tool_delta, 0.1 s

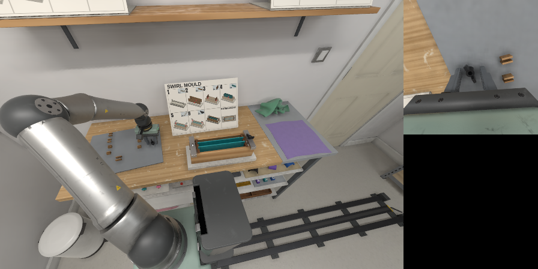R -285 643 520, 0 100 0, -100 0 -8, 38. Base. Head -100 48. Camera 1526, 0 74 67, 100 0 0

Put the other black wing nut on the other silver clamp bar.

R500499500500500499500
